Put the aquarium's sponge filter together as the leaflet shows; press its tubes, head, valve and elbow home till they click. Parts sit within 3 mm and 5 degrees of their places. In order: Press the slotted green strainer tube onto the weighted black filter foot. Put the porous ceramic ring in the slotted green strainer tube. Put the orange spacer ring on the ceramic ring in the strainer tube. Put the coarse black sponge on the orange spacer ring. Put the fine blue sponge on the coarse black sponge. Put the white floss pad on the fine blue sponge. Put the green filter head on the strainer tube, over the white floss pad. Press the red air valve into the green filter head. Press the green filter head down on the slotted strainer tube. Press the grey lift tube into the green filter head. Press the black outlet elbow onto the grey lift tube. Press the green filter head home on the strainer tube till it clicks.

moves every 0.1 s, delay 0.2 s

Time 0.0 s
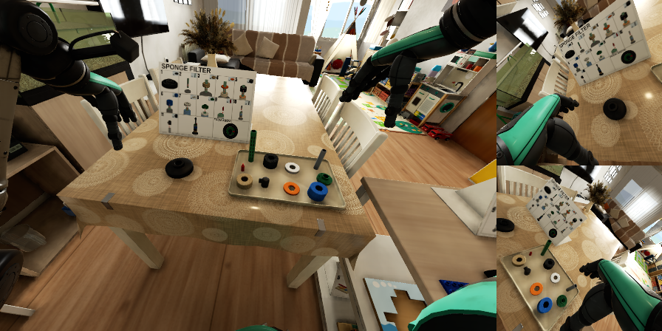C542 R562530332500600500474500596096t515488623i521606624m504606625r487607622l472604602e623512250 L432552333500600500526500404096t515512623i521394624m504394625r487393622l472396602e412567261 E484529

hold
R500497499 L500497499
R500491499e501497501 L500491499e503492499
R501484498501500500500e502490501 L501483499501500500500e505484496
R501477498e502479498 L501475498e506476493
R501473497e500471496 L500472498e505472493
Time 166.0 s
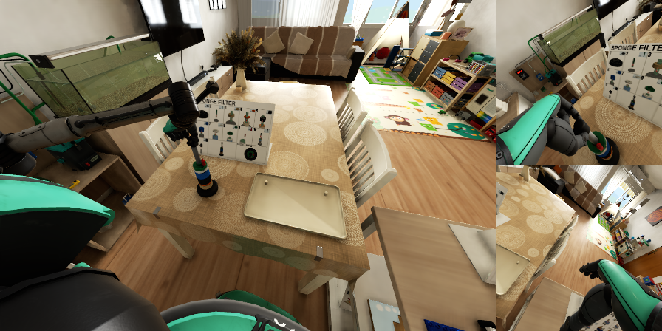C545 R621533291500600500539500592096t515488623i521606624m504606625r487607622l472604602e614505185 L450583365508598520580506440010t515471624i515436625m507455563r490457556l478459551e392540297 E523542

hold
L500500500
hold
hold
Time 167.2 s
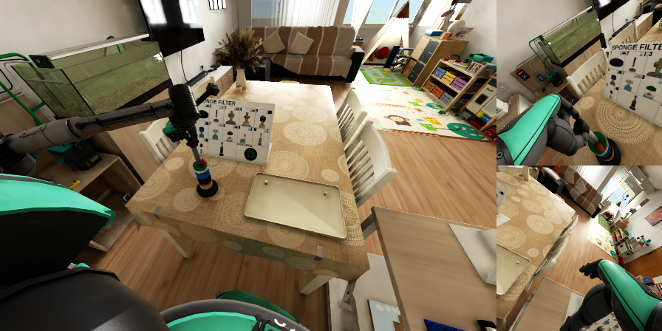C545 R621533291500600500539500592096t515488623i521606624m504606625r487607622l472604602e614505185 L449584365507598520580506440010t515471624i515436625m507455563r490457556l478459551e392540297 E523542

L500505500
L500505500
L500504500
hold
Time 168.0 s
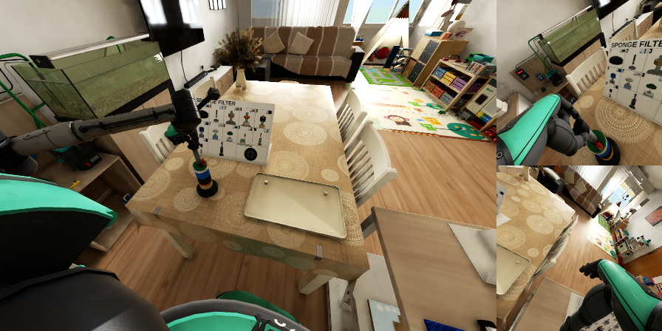C545 R621533291500600500539500592096t515488623i521606624m504606625r487607622l472604602e614505185 L450587365507598520580506440010t515470624i515436625m507455563r490457556l478459551e392541297 E523542

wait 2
Lt501494499i501506499
Lt501500500i500501500
Lt500501500i500499500
Lt500501500i500499500
Lt500502500i500498500
Lt500503500i500498500
Lt500509500i500492500m500501504r500502503l500500502
Lt500511500i500489500m500502507r500503504l500501503
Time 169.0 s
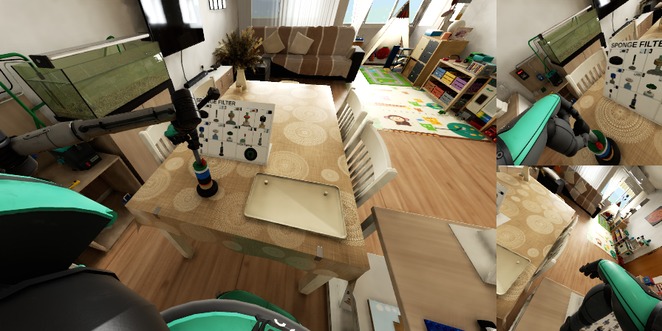C545 R621533291500600500539500592096t515488623i521606624m504606625r487607622l472604602e614505185 L450587365507598520580506440013t515473624i515433625m507455563r490457556l478459551e392541297 E523542

Lt500509500i500491500m500502507r500502507l501502506
Li500495500m500500506
Lm500499504r500500504l500500503
Lr500500502l500500502
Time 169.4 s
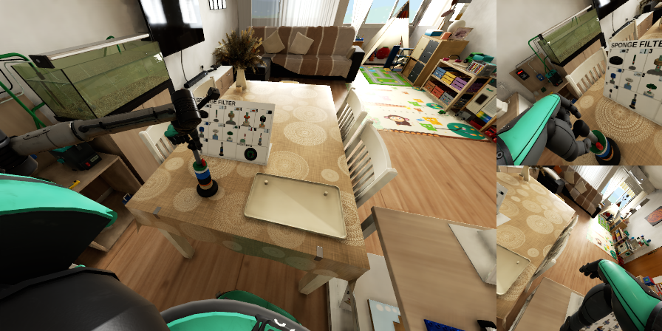C545 R621533291500600500539500592096t515488623i521606624m504606625r487607622l472604602e614505185 L450587365507598520580506440028t515483624i515423625m507457570r490460561l478460555e392541297 E523542

Lr500500502l500500502
Lm500500501
Lr500500501
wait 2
L499492500
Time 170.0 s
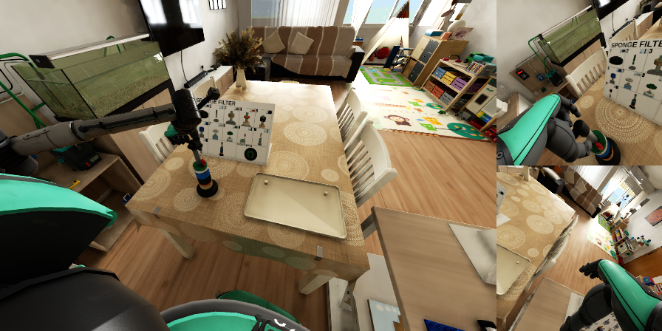C545 R621533291500600500539500592096t515488623i521606624m504606625r487607622l472604602e614505185 L450587365507598520580506440031t515485624i515421625m507456574r490460566l478461559e392541297 E523542

L499483500
L497476501500502499500
L494475501500505498500
L488482502501510496500
L485492503501515494500
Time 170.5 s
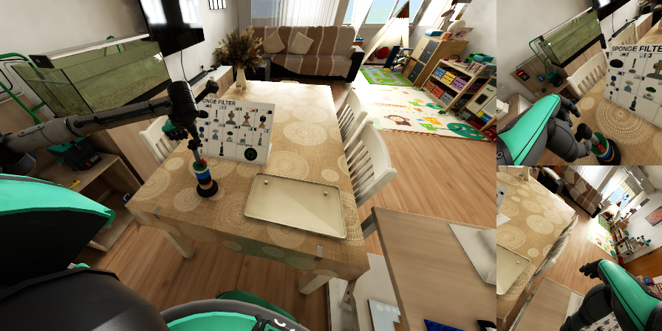C545 R621533291500600500539500592096t515488623i521606624m504606625r487607622l472604602e614505185 L449580365508598520579506438031t515485624i515421625m507456574r490460566l478461559e391538296 E523542

L482499504501518493500
L482500504502518492500
L483502504502518492500
L484504504502518492500t500497500i500503500
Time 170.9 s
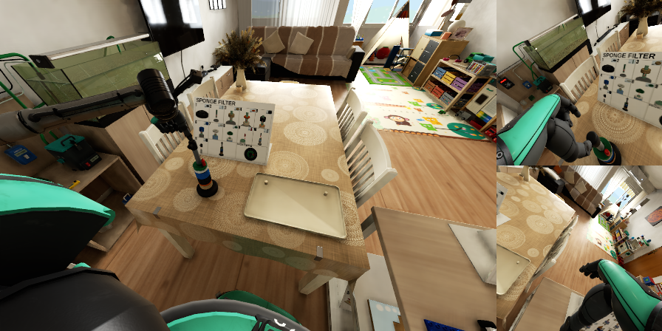C545 R621533291500600500539500592096t515488623i521606624m504606625r487607622l472604602e614505185 L443577367520596518565501424032t515485624i515421625m507456574r490460566l478461559e383531283 E523542

L486506504501518493500
L487507504501518493500t501486498i501513498m500500498r500500498l501500499
L489508504502517493500t500500501i500501500m499500500r500500501l501500500
L491509503502517492500t501490499i501511498m500500499r500500499l500500499
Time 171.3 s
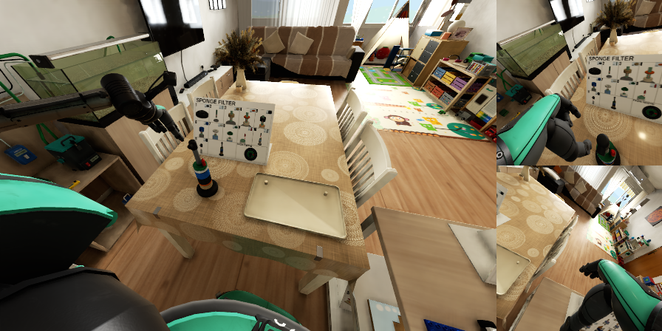C545 R621533291500600500539500592096t515488623i521606624m504606625r487607622l472604602e614505185 L438578368533593513544497410027t515482624i515424625m507456574r490460566l478461559e379525272 E523542

L492510502502518492500t499504501i499496501m500500501r500500501l500500501
L493510502502518492500
L493511502502517493500
L494512503501517493500t500502500
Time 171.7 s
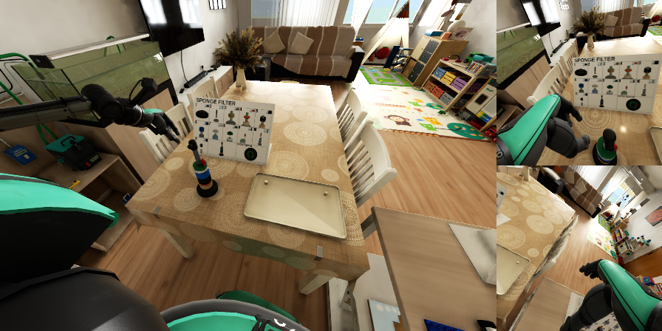C545 R621533291500600500539500592096t515488623i521606624m504606625r487607622l472604602e614505185 L435582369545589506520496402019t515477624i515429625m506456573r490460566l479461559e378524268 E523542

L495512503501517493500
L497512503502518493500
L498512502502518493500
L500514501502517493500t500497500i500504500
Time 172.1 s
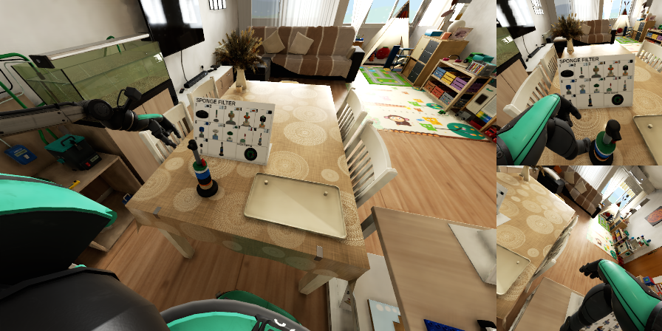C545 R621533291500600500539500592096t515488623i521606624m504606625r487607622l472604602e614505185 L433586370553585496499496400025t515481624i515426626m506456574r490460566l479461560e378526270 E523542

L507522499502514494500t500495499i500505499
L514530497501510496500t501485497i502515497m500500498r500500498l500500498
L521531495t500500501i500501500m500500501r500501500l500501500
L525527493t501493499i501508499m500500499r500500499l500500499
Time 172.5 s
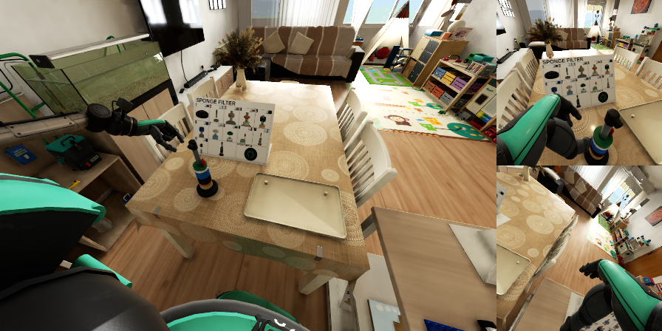C545 R621533291500600500539500592096t515488623i521606624m504606625r487607622l472604602e614505185 L435594369559579485475501403018t515477624i515430625m506456574r490460566l479461560e380532277 E523542

L527517492501500500500t500505501i499495501m500500501r500500501l500500501
L525510492
L517507494
L510508497
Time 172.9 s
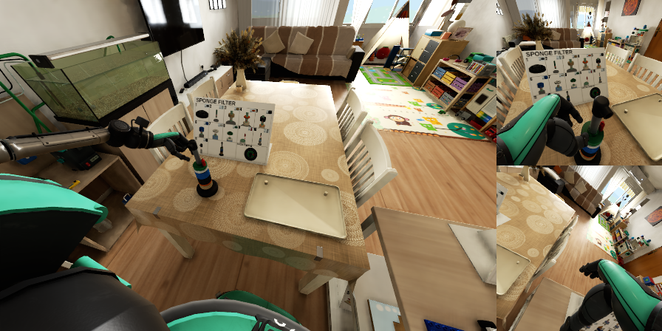C545 R621533291500600500539500592096t515488623i521606624m504606625r487607622l472604602e614505185 L444603367559579484472501404013t516473624i516434625m506457574r490460566l478461559e381534280 E523542

L503507499
L501503500
hold
hold
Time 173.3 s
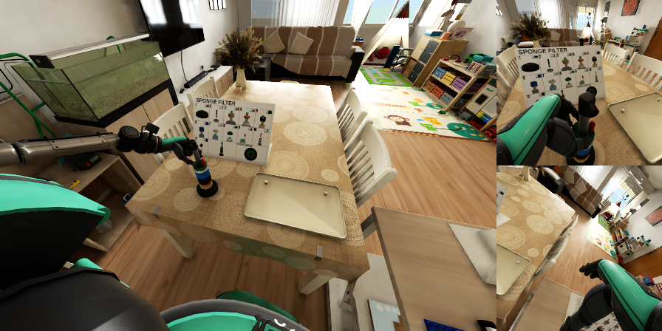C545 R621533291500600500539500592096t515488623i521606624m504606625r487607622l472604602e614505185 L448606366559579484472501404017t515476624i515431625m506457574r490460566l478461560e382534281 E523542

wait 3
L502502500
L503504500
L503505500499500500500
L501505500
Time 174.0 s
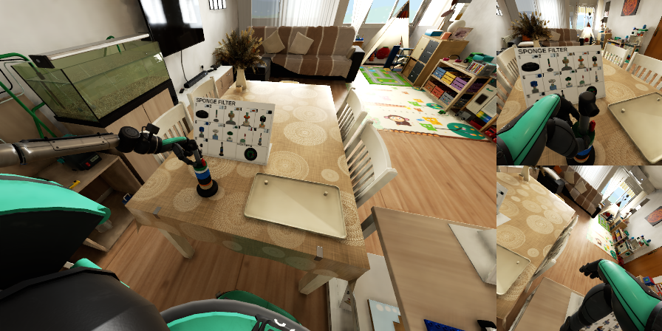C545 R621533291500600500539500592096t515488623i521606624m504606625r487607622l472604602e614505185 L449606366559579484472501404017t515476624i515431625m506457574r490460566l478461560e382534281 E523542

L501506500
L500507499
L500507499
L500509499500500500500t499500500
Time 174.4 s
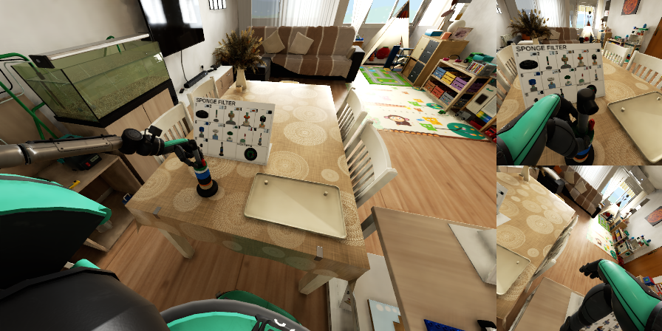C545 R621533291500600500539500592096t515488623i521606624m504606625r487607622l472604602e614505185 L449608366559579483472501404017t516477624i515431625m506457574r490460566l478461560e382535282 E523542

Li499499500
L501507499
L501498500t498498500i499501500
L500490500t498493499i500506499m500500498r500500498l501500498
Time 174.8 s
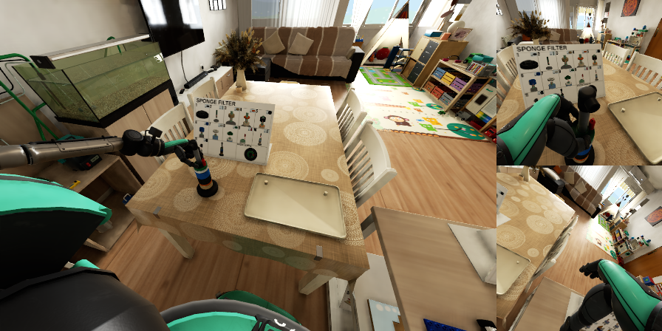C544 R621533291500600500539500592096t515488623i521606624m504606625r487607622l472604602e614505186 L449609366560578484472502404017t517476624i516431625m506457574r490460566l478461560e382535283 E523542

L500488500t499488497i501512497m500500497r500500497
L500492500t500502501i500497501m500500501r500500501l500500501
Lt500506502r500500502
Lt500508502l500500501
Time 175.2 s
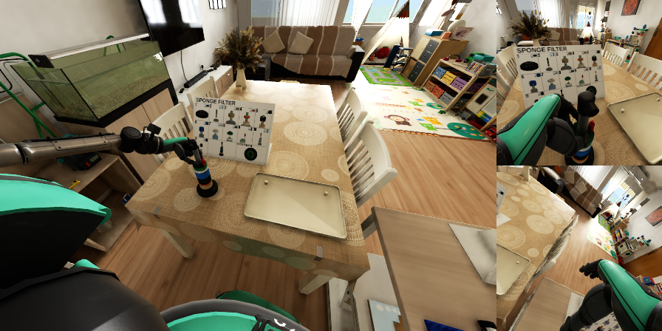C545 R621533291500600500539500592096t515488623i521606624m504606625r487607622l472604602e614505185 L449606366559579483472501404007t515469623i516438624m507457572r490460564l479461558e382534281 E523542

Lt500503500
hold
hold
hold
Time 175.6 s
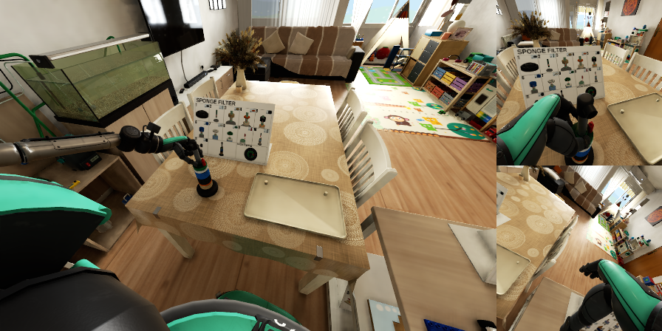C545 R621533291500600500539500592096t515488623i521606624m504606625r487607622l472604602e614505185 L449605366559579484472501404018t515477625i515430626m507457574r490460566l479461560e382534281 E523542

L500504499
L501509499
L501511499
L500509500
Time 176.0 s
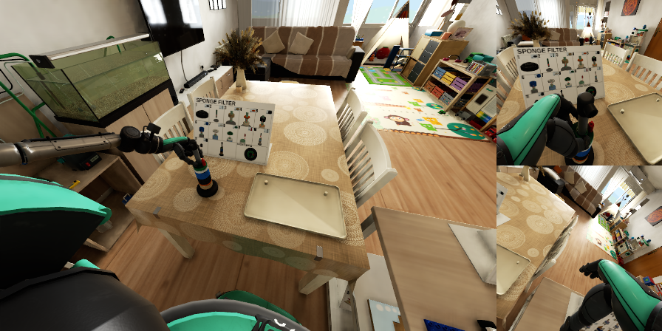C545 R621533291500600500539500592096t515488623i521606624m504606625r487607622l472604602e614505185 L449607366559579483472501404018t515477624i515430626m507457574r490460566l479461560e382534282 E523542

L499507500
L500509499t498499500
Li499500499
Lt497499500i498500499
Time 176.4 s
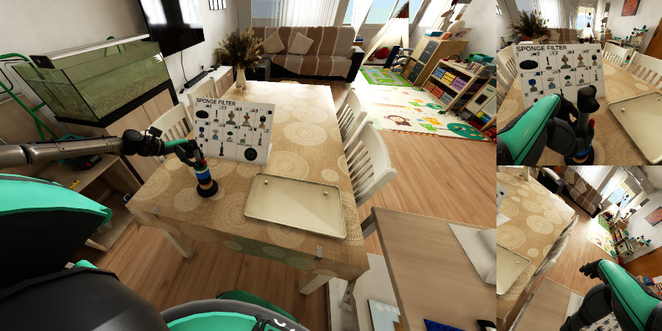C545 R621533291500600500539500592096t515488623i521606624m504606625r487607622l472604602e614505186 L449609366560578484472501404018t517477624i516430626m507457574r490460566l479461560e382535283 E523542

Lt496499500
hold
Lt495498500
hold
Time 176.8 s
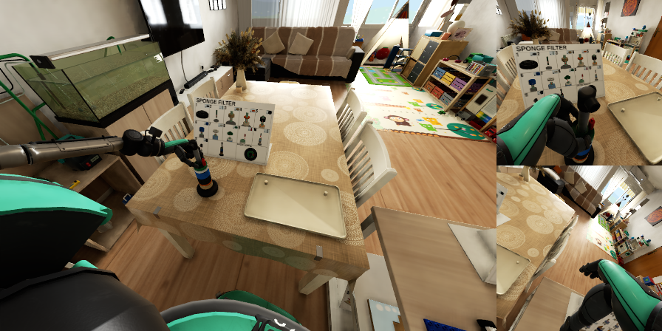C544 R621533291500600500539500592096t515488623i521606624m504606625r487607622l472604602e614505186 L449609366560578484472501404019t517477624i516430625m507457574r490460566l479461560e382535283 E523542

Lt494498500i498500501
hold
Lt493498500
L500509499
Lt493497499
L500503499
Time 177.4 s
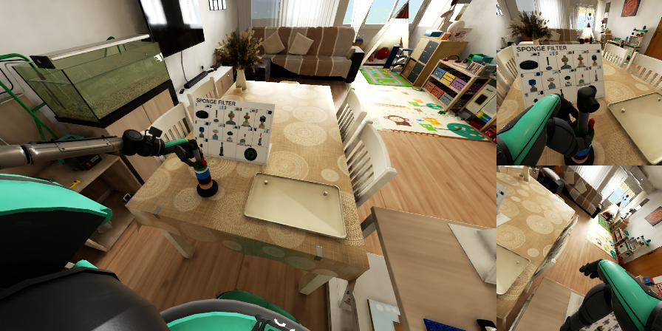C544 R621533291500600500539500592096t515488623i521606624m504606625r487607622l472604602e614505186 L449608366560578484472502404018t517477625i515430626m507457574r490460566l479461560e382535283 E523542

L500490499t492497499
L500485500
L500487501t499500500i500501500
Lt504502500
Lt505502500i501500499
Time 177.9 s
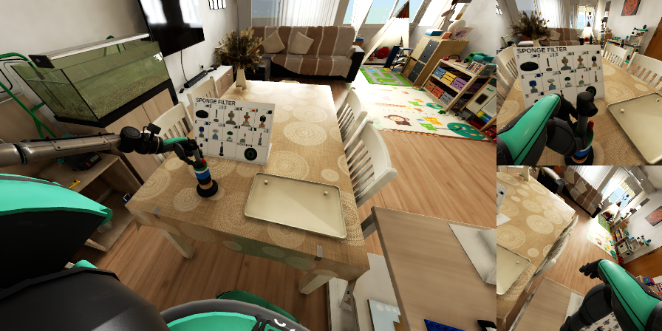C545 R621533291500600500539500592096t515488623i521606624m504606625r487607622l472604602e614505185 L449605365559579483472501404016t510474624i514430626m507457574r490460566l479461560e382534280 E523542

hold
hold
hold
hold
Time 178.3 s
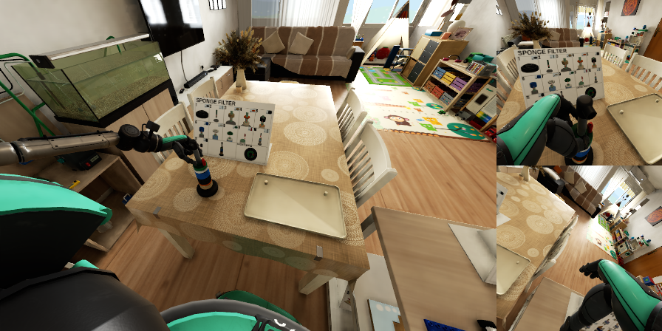C545 R621533291500600500539500592096t515488623i521606624m504606625r487607622l472604602e614505185 L449604366559579484472501404017t514476624i515430625m507457574r490460566l479461560e381534280 E523542

hold
L493497502t501507500i500493500
L485494503t501513500i500488500
L476489504t500513500i500488500
L472484502
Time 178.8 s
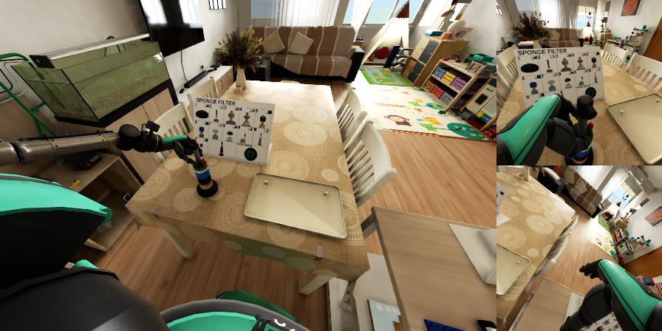C545 R621533291500600500539500592096t515488623i521606624m504606625r487607622l472604602e614505185 L448604366559579483472501404020t515478624i515428625m507457574r490460566l479461560e381534280 E523542

L471474493e492495480
L474467484
L476463477
L477465476
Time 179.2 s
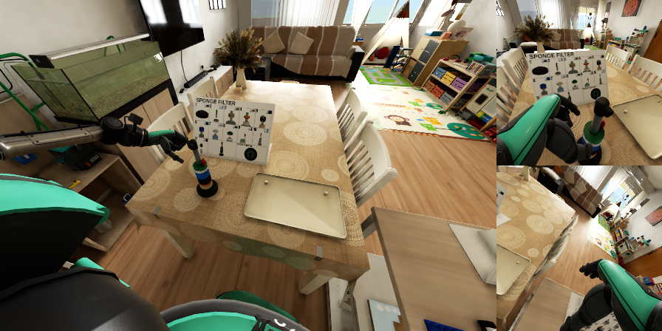C545 R621533291500600500539500592096t515488623i521606624m504606625r487607622l472604602e614505185 L438597366559579484472501404038t515490624i515416625m507457574r490460566l479461560e380532275 E523542

L482472481
L488481488t500501500i500498500
L494491494t500505500i500494500
hold
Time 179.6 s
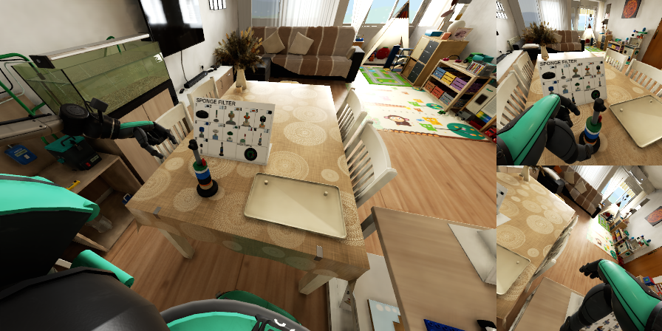C545 R621533291500600500539500592096t515488623i521606624m504606625r487607622l472604602e614505186 L428583357559579484473501404039t515491624i515416625m507457574r490460566l479461560e376527261 E523542

hold
hold
hold
hold
